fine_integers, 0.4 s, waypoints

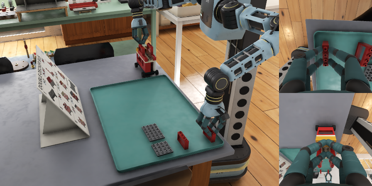R 443 -116 908, -8 33 -94, -97 -22 1, 0, tips 19 -3 131, 19 7 131, -19 7 131, -19 -4 131. L 246 581 808, 0 0 -100, 97 24 0, 9, tips 18 12 129, 19 -13 130, -19 -12 131, -19 13 130. Base. Camera 574 1417 1510, -6 -85 -52, -100 9 -3
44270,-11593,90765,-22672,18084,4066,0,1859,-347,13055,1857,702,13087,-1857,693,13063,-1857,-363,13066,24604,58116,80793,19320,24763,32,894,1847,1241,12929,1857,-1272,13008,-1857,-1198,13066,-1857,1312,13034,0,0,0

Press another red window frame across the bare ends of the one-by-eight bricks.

44268,-11594,90766,-22667,18079,4073,0,1859,900,12418,1857,-1221,12032,-1857,-1206,12017,-1857,1494,11954,24767,57329,87380,19318,24763,34,0,1847,-792,11874,1857,2037,10866,-1857,2230,10786,-1857,-2116,10788,-12,12,0
